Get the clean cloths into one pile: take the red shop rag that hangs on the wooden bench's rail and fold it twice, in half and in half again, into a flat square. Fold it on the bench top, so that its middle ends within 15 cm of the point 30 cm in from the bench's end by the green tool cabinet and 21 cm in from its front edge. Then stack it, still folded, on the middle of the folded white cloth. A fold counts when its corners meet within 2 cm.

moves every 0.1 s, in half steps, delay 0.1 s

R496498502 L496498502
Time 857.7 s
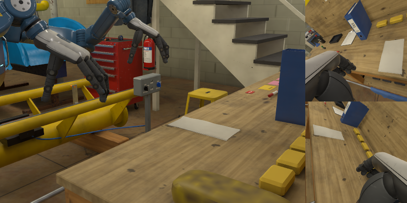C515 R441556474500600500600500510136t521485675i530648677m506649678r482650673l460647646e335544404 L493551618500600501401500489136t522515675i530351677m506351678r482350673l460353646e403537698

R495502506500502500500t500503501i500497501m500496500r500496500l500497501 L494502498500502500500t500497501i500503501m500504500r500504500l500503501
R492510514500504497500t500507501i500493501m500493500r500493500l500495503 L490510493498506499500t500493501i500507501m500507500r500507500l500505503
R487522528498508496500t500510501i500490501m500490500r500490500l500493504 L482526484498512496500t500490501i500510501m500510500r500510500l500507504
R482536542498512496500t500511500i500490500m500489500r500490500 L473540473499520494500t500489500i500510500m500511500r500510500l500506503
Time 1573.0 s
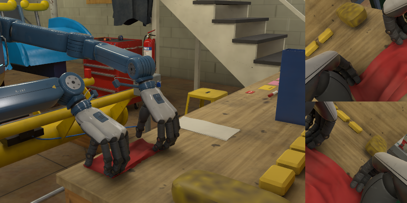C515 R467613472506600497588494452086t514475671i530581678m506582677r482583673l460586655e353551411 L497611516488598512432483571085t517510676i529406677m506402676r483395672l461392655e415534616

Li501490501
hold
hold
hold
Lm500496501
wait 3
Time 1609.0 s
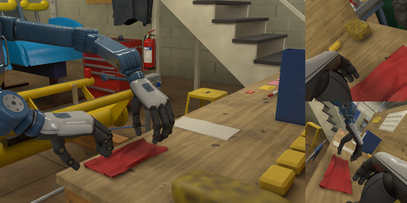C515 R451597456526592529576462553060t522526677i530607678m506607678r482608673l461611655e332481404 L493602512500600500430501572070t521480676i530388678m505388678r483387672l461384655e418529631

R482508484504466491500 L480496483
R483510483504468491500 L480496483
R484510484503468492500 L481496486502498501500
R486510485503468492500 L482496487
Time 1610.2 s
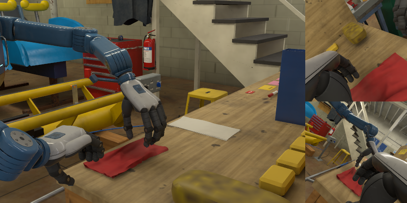C515 R445602450520586546535450579060t522526677i530607678m506607678r482608673l461611655e338498402 L486601505500600500429501570070t521480676i530388678m505388678r483387672l461384655e418529628

L483498483502498501500t500493500i500505500m500505500r500505500l500506500
L471500472503498502500t500490500i500509500m500508500r500508500l500509500
L466500465505496504500t500489500i500510500m500510500r500511500l500511500e487520453
L465500463505496504500t500490500i500511500m500511500r500511500l500506500e485522449
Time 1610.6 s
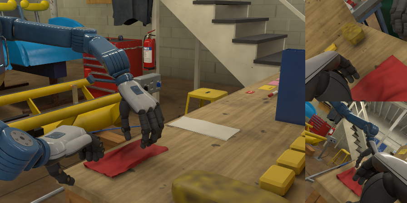C515 R445602450520586546535450579060t522526677i530607678m506607678r482608673l461611655e338498402 L483601501499600501428499569059t521474676i530393678m505393678r483392672l461390655e418529624

L465500463504496505500t500499500i500502500m500501500r500506500l500505500
L467502467503496502500t501490498i500506499m500502499r500504500l500504500
L471502472503498502500t500501500i500502500m500502500r500501500l500503500
L481500482502498501500t500498500i500503500r500502500l500502500
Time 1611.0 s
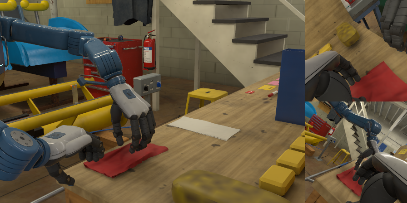C515 R445602450520586546535450579060t522526677i530607678m506607678r482608673l461611655e339498402 L476602493496600503426494567044t521465676i530402678m505399677r483402672l461398655e415531615

L490500493t499501501m500503501
L494500501500500500500t500492499i500504499m500501500
L496500502t500501500i499500500m500501500
Lt500498500i500501500m500501500
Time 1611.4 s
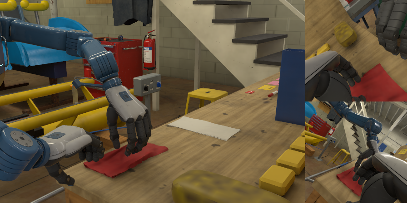C515 R445602450520586546535450579060t522526677i530607678m506607678r482608673l461611655e339498402 L474603490495600504425493566036t521462676i530405678m506404678r483404672l461400655e415531612

L497498500t500503501i500498501
hold
L498498503i500499500
hold
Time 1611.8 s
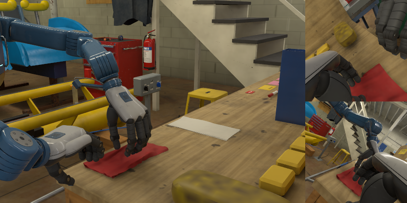C515 R445602450520586546535450579060t522526677i530607678m506607678r482608673l461611655e338498402 L474603490495600504425493566037t521462677i530404678m506404678r483404672l461400655e415532612

hold
L496504502498500499500
L496512502
L496518502497500498500
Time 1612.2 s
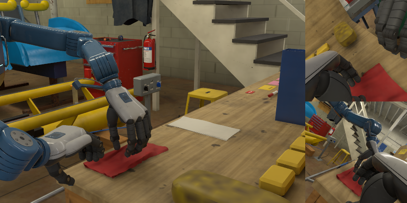C515 R445602450520586546535450579060t522526677i530607678m506607678r482608673l461611655e339498402 L474605490495600504425494566037t521463677i530404678m506404678r483404672l461400655e415532612

L496520502496500495500
L496524505
L498522503497500498500
L498518503497500498500
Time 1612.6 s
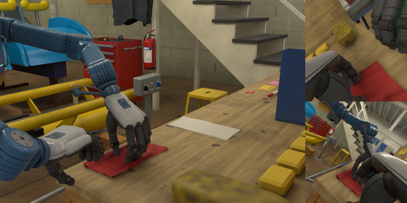C515 R445602450520586546535450579060t522526677i530607678m506607678r482608673l461611655e339498402 L474610490497600502425496566037t521463677i530404678m506404678r483404672l461400655e414535614

L498514503498500496500
L498508503e493520493
hold
hold
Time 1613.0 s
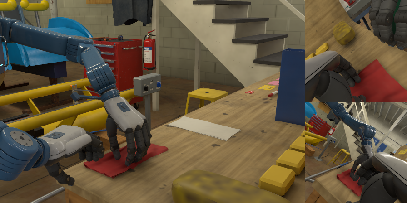C515 R445601450520586546535450579060t522526677i530607678m506607678r482608673l461611655e338498402 L474612490499600501425499567036t521463677i530405678m506405678r483404672l461400655e414538615

R496496502
Lm500499501
Lt498512500
Lt497521500
Lt497522500
Lt498517500
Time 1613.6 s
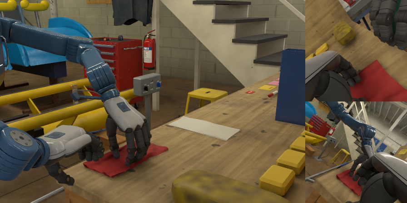C515 R444601450520586546535450579060t522526677i530607678m506607678r482608673l461611655e338498402 L474612490499600501425499567045t520471677i530405678m506405678r483404672l461400655e414539615

hold
hold
hold
hold
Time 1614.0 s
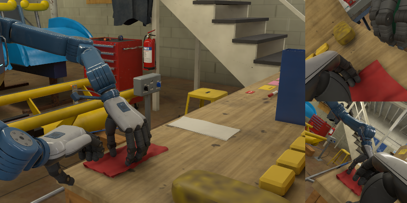C515 R444601450520586546535450579060t522526677i530607678m506607678r482608673l461611655e339498402 L474612490500600501425499567061t518488677i530405678m506405678r483404672l461400655e414539615

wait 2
L498502503502500504500
hold
L496502502502500504500
L496502502
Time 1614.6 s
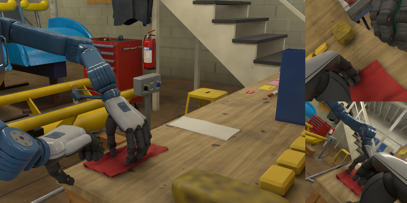C515 R444601450520586546535450579060t522526677i530607678m506607678r482608673l461611655e339498402 L474612490498600501425498567062t518488677i530405678m506405678r483404672l461400655e414539614

hold
hold
Lt498509500
Lt498503502
Lt498503502
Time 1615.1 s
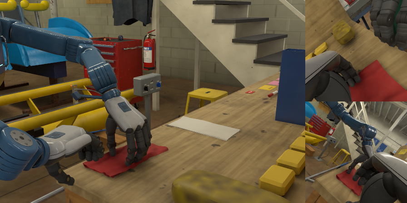C515 R444601450520586546535450579060t522526677i530607678m506607678r482608673l461611655e339498402 L474612490498600501425497567066t517492677i530405678m506405678r483404672l461400655e414539614

Lt498505501
Lt498512499
Lt498515498
Lt498516497
